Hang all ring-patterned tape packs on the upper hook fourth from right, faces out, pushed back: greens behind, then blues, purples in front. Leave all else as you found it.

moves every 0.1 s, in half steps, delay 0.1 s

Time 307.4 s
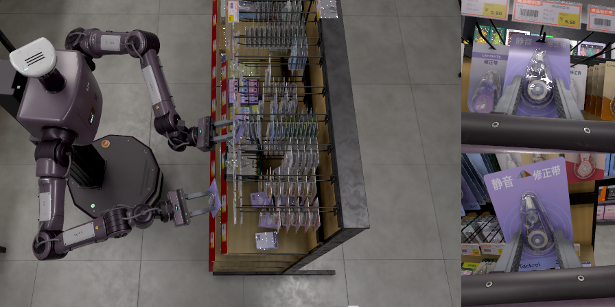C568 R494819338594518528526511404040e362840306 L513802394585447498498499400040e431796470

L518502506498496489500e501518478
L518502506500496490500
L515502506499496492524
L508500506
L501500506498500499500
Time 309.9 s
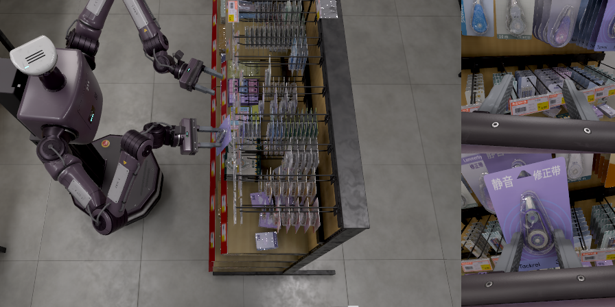C568 R502808392594531511507512401040e411827327 L497824449592503460460500408064e404781538

R511472508e508464509
Re503490502 L498498496
hold
R496498499500500500500
hold
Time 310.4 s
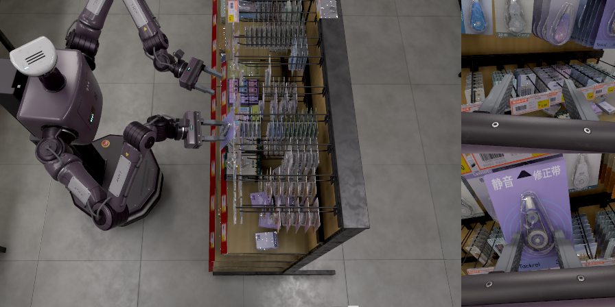C568 R503804392594532511508513401040e412822328 L497824448592503460460500408064e404781538

R497496500
hold
R497498500
R498498499 L498498499
L497496498
hold
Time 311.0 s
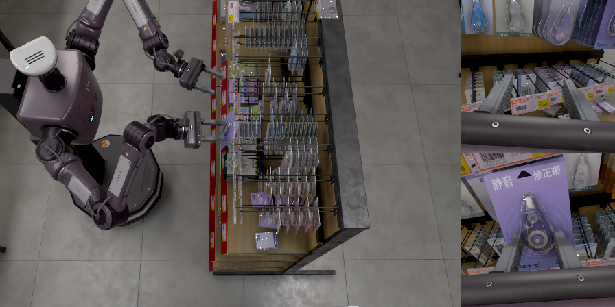C568 R504804392594532511508513401040e412822328 L498824448592503460460500408064e404781538

hold
hold
R500484503e502486504
R505472504e502466507
R506480502
